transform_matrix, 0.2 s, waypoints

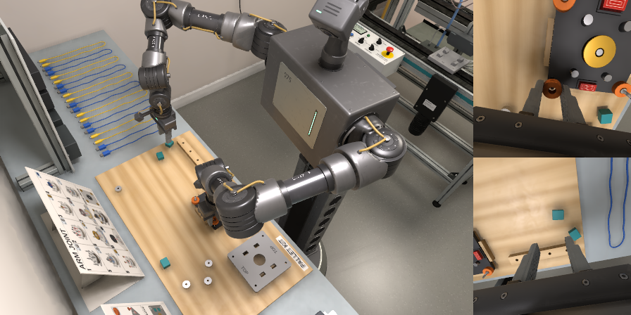R 420 -353 157, 1 0 -100, 14 -99 0, 42. L 395 12 71, 0 0 -100, -100 -4 0, 29. Base. Camera 715 571 1250, -35 -51 -79, -87 49 7
right matrix: 0.990 0.139 0.005 0.420 0.139 -0.990 -0.004 -0.353 0.005 0.004 -1.000 0.157; gripper: 0.042
left matrix: 0.042 -0.999 0.004 0.395 -0.999 -0.042 0.001 0.012 0.000 -0.004 -1.000 0.071; gripper: 0.029
base: 0.000 0.000 0.000

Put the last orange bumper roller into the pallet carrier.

right matrix: 0.990 0.139 0.006 0.420 0.139 -0.990 -0.004 -0.353 0.005 0.005 -1.000 0.157
left matrix: 0.041 -0.999 0.004 0.395 -0.999 -0.041 0.000 0.012 0.000 -0.004 -1.000 0.065; gripper: 0.000
